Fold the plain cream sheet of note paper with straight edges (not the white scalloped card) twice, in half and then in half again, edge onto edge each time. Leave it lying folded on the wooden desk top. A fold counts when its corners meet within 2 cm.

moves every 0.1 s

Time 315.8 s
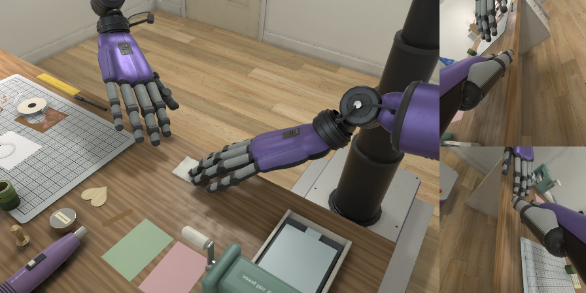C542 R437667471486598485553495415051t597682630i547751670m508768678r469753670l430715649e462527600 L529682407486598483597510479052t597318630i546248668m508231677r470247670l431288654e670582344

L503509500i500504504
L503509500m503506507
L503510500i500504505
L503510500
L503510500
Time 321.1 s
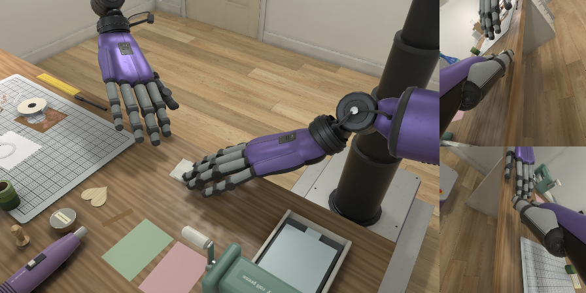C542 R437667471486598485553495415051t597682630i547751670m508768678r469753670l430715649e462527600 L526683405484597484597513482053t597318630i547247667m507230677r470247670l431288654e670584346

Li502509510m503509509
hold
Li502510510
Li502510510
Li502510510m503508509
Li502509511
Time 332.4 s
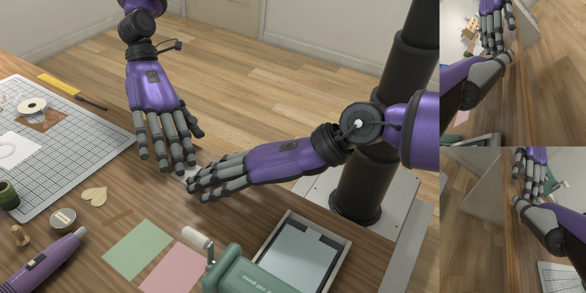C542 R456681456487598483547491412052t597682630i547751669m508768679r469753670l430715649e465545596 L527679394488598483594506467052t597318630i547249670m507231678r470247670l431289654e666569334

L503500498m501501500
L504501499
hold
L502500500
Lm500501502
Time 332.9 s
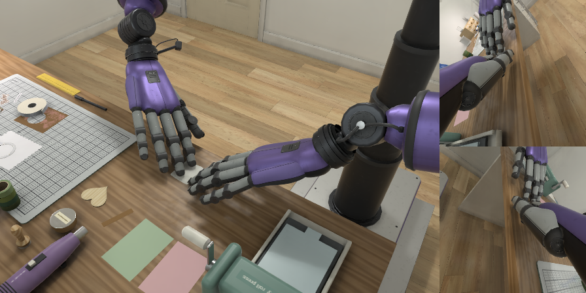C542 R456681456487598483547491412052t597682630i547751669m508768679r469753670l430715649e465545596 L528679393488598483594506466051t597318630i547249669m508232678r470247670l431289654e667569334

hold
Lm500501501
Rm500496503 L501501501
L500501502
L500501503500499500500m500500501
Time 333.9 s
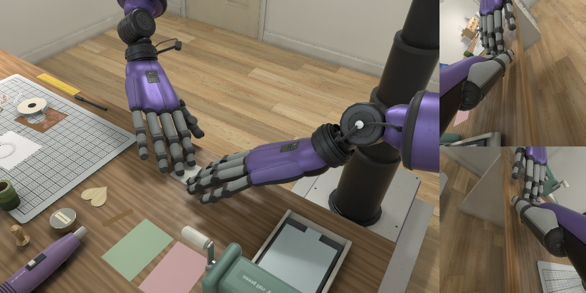C542 R456681456487598483547491412052t597682630i547751669m507768679r469753670l430715649e465545596 L528680394488598484594507467051t597318630i547249670m507232679r470247670l431289654e667570335

Lm500499498
Rm501497503 Lm501499499
L500500501m501500500
L500500501
hold
Li500499500
hold
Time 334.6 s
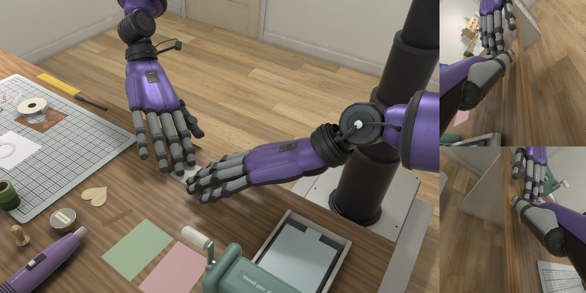C542 R456681456487598483547491412052t597682630i547751669m507768678r469753670l430715649e465545596 L527680394488598484594506467052t597318630i547249669m507232678r470247670l431289654e667570335

R501504504 L501501501
R501503504 L501503501i500500499
R501502505 L501504501i500501500
R501501505 L501504501i500499498
L501504501i500502501
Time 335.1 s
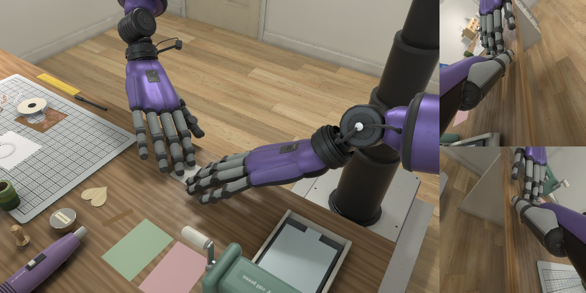C542 R457680456487598484547492412051t597682630i546751670m507768679r469753670l430715649e465544596 L527681394487598484594507467053t597318630i547248668m507231677r470247670l431289654e667571335

R500501504i500496504 L501504501
Rm502497503 L502504501i500502502
R501502503 Li500503503m501501502
L502503501i501501502m501502502
R501503503i501497503m502498502 Li501503504m501502503
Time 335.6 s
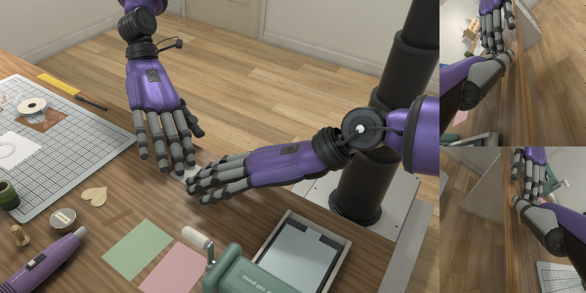C542 R457680456487598484547492412050t597682630i546750671m507767679r469753670l430715649e465544595 L527681394486598484594508467052t597318630i546249668m507231677r470247670l431289654e668572335

R502504502m502499502 Li501503505
Ri501498502 Li501503503m501502503
R503503502 Lm501501501
R503503502
Ri501499502m502499501 Li500502503m501501500
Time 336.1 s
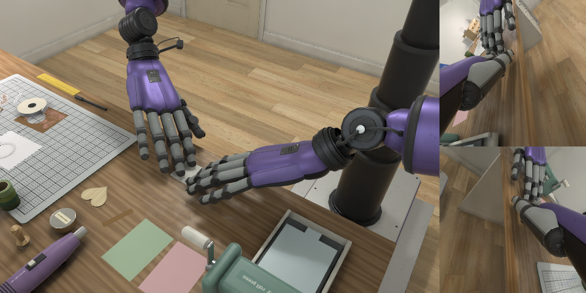C542 R457680456487598484547492412051t597682630i546750670m508768679r469753670l430715649e465544595 L527681394486598484594509467052t597318630i547249669m508231678r470247670l431289654e668572335

R502503502i501499501 Li500503504m501502501
R502503501 Li500503504m501502502
Ri501499501 Li500502503
Lm501502503
Lm501502502
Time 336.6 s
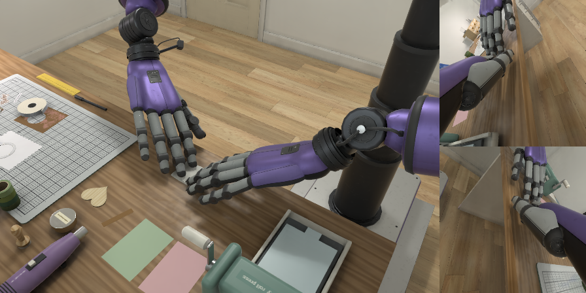C542 R458680455487598484547492412051t597682630i547750670m508768678r469753670l430715649e465544595 L527681394485598485594509467052t597318630i547249670m508232678r470247670l431289654e669572335

Li500502502
Ri501499501 L502504501i501501501
Rm501498501 L502506501
L502507501i500502502m501502503
R501502502 L502507501499500496500
R501502501503498502500i502499501
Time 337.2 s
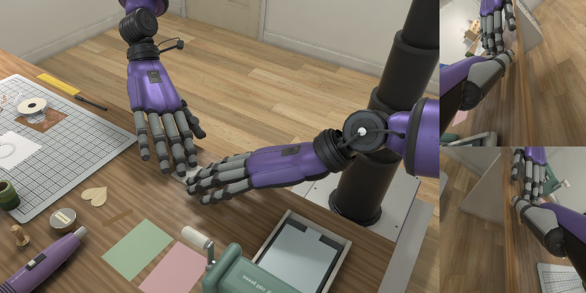C542 R458680455487598484547492412051t597682630i547751669m508768678r469753670l430715649e465545595 L527682394484598485594510467052t597318630i547249669m507231678r470247670l431289654e669573336

R500502501m501499502 L502506501i501502502
R500502501503498502500i501500501
hold
R501502501i501499502m501499502 Lm502502503
R501502501503498502500
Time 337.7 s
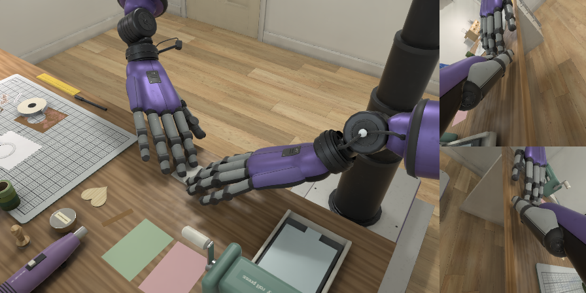C542 R457680455487598484548492413052t597682630i547751669m508768678r469753670l430715649e465545595 L527682394484598486594511468052t597318630i547249669m507231678r470247670l431289654e670573336

R501502500
Lm502501501
R502503501
Ri500499501 Lm502501500
Lm502502502
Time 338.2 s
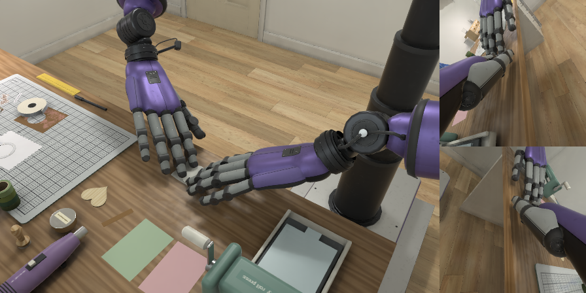C542 R457680454487598483549492413051t597682630i547751670m508768679r469753670l430715649e465546594 L527682394484598486594511468052t597318630i547249669m507231678r470247670l431289654e670573336

Rm501499500
Ri500499500
R502502501 Li500503503m502503503
R501501502504499502500m501500501
R501499502m501500501
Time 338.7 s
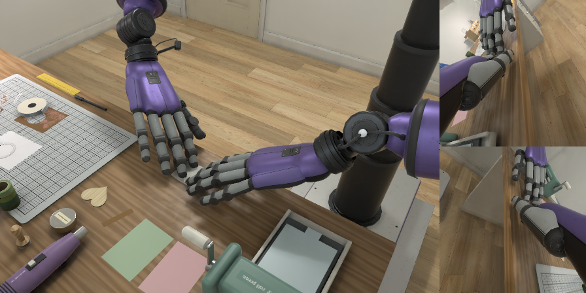C542 R457680454487598484549493413051t597682630i547751669m507768678r469753670l430715649e465546594 L527682394484598486594511468052t597318630i547249669m507231678r470247670l431289654e670573336

R501496502 L502505501i500502503
R501493502 Li500503504
R499490502i500500501 Li500502503
R498487503i500501500 Lm502503503
R497485505
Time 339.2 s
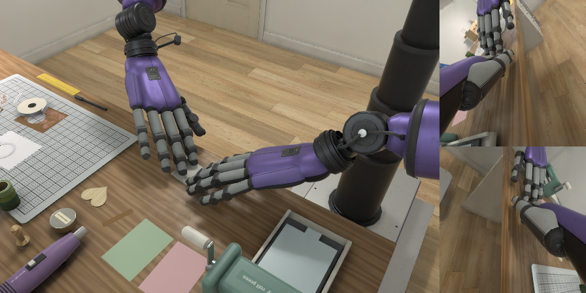C542 R457676455485598486550496413051t597682630i547751670m508768679r469753670l430715649e463542594 L527682394484598486594511468052t597318630i547249669m507232678r470247670l431289654e670573336

R495485507m499500499 Lm502503504
R492486509 Lm502503505
R490488510
R487491513 Li500503503m502503504
R485494515 Lm502502502
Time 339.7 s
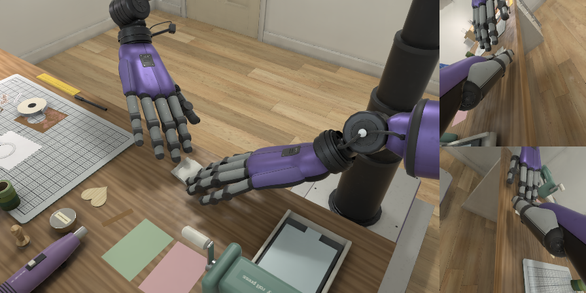C542 R452669459485598486550495414051t597682630i547751670m507768678r469753670l430715649e461533597 L527682394484598486594511467052t597318630i547249670m508231679r470247670l431289654e670573336

R483495517 Lm502501501
R481496519 Lm502502502
R480497521 Lm502503503
R480498522
R482500520 Lm502504504
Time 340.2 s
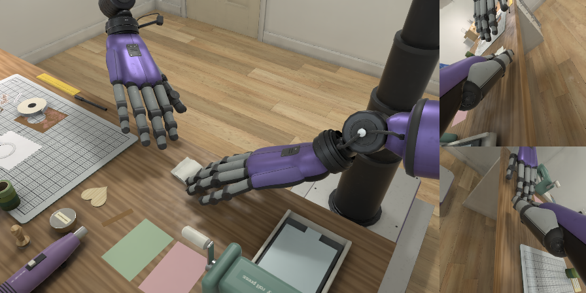C542 R442667468485598485550495414051t597682630i547751670m507768678r469753670l430715649e461526600 L527682394484598486594510467052t597318630i546249669m508231678r470247670l431289654e669573336

R487501516 Li501502503
R494500509
hold
Lm501504504
hold
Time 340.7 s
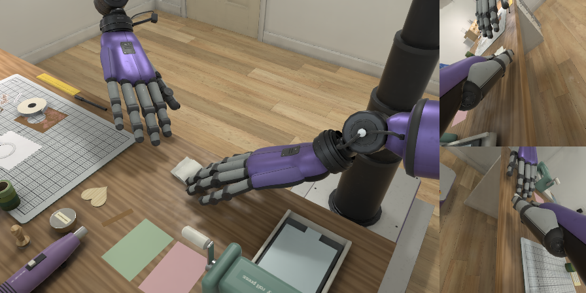C542 R439667471486598486550495414051t597682630i547751670m507768678r469753670l430715649e461525601 L527682394484598486594510467052t597318630i547249669m508231678r470247670l431289654e670573336

Li501502502
L503504500m501504505
L504503500
L504501500i501503503
L504500500
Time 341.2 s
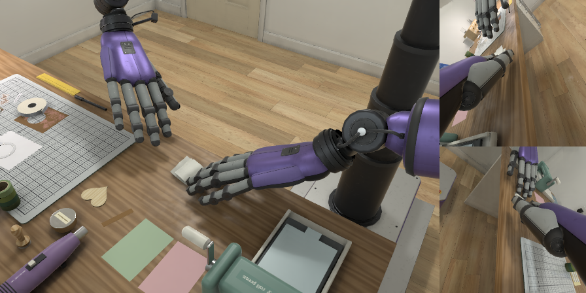C542 R439667472485598487550496414051t597682630i547751670m507768678r469753670l430715649e461524600 L527681394485598485594509467052t597318630i547249669m508232678r470247670l431289654e669572336

R501499503 L505499499m500504505
L506497498m500503504
L508495496
L509492495i500501501
L509490493i500499499m499501501
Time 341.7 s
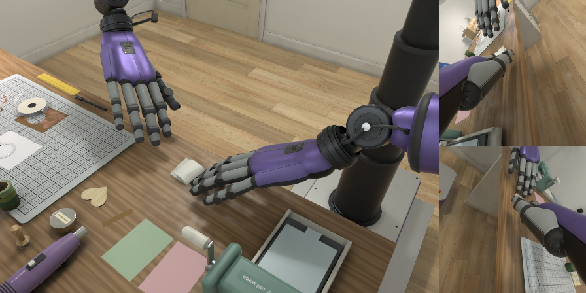C542 R439667472485598487550496414051t597682630i547751670m507768678r469753670l430715649e461524600 L530679392487598484594507467049t597318630i547251672m508235682r470247670l431289654e670570333

L509488494i499498498m499499498
L510488493m499497496
L510489494
L508490495i500499499m500498498e497485490
L506493497
